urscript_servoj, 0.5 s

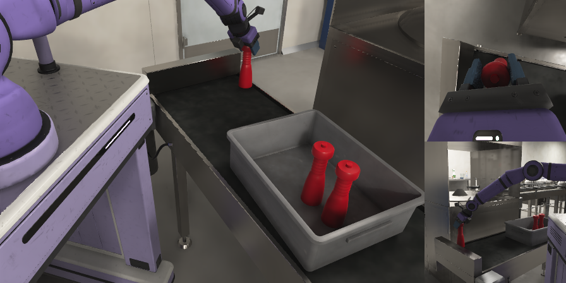R joints -74 81 3 45 -22 20 26, 485 833 163, 24 53 -81, 91 -40 0, 47. Camera 698 -404 654, -22 77 -60, 96 28 0
servoj([-1.2984, 1.4115, 0.0465, 0.7778, -0.3771, 0.3518, 0.4516])
rq_move(126)

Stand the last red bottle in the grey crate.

servoj([-1.2952, 1.3312, 0.0550, 0.8314, -0.3713, 0.3788, 0.4403])
rq_move(153)
